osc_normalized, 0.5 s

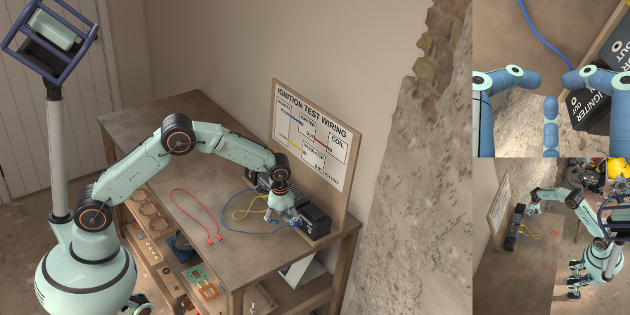R 540 -259 90, 13 -2 -99, 98 -13 13, 26, tips 0 -21 133, 18 10 133, -18 10 132. Base. Camera -294 -1181 1258, 46 67 -59, 83 -56 1

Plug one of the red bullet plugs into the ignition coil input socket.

[-0.083, 0.041, 0.003, 0.017, 0.025, -0.176, 0.64, 0.000, 0.000, 0.000, 0.000, 0.000, 0.000, 0.000, 0.000, 0.000, 0.000, 0.000, 0.000]
